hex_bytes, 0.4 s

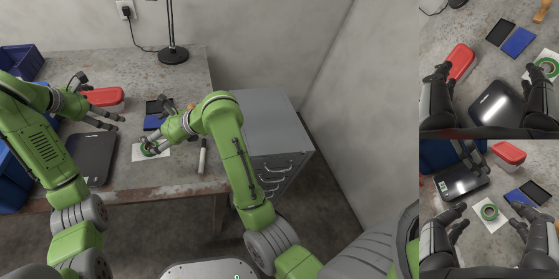R -154 444 370, -71 62 33, 42 0 91, 77, tips 18 -47 146, 18 47 147, -18 47 147, -18 -47 146. L -335 427 454, 21 74 63, 73 32 -61, 126, tips 18 74 147, 18 -74 147, -18 -74 147, -18 74 146. Camera 568, 0 79 61, 100 0 0

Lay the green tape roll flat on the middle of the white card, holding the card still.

done
